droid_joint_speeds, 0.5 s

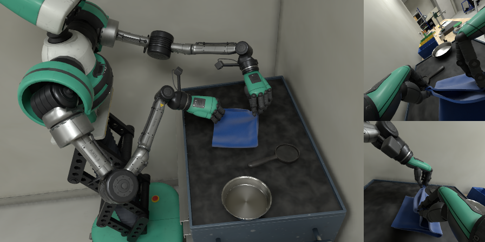R joints 28 35 -54 125 -6 -80 94, 465 -53 109, 40 33 -86, 88 -41 25, 0, tips 14 40 125, 23 51 126, 4 52 127, -13 47 122, -28 49 109. L joints 62 0 -41 43 80 -66 -61, 595 -78 110, 4 -26 -96, -18 95 -26, 0, tips 14 -35 125, 21 -52 126, 3 -49 126, -12 -47 122, -27 -49 109. Torso joints 413. Camera 398 -898 889, -6 72 -69, 99 -4 -13

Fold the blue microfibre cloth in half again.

[0.18, -0.20, -0.10, -0.14, 0.05, -0.17, -0.25, 1.00, 0.000, 0.000, 0.000, 0.000, 0.000, 0.000, 0.000, 0.000, 0.000, 0.000, 0.000, 0.000, 0.000, 0.000, 0.000, 0.00, 0.06, 0.03, 0.02, 0.02, -0.05, -0.02, 1.00, 0.000, 0.000, 0.000, 0.000, 0.000, 0.000, 0.000, 0.000, 0.000, 0.000, 0.000, 0.000, 0.000, 0.000, 0.000, 0.000]
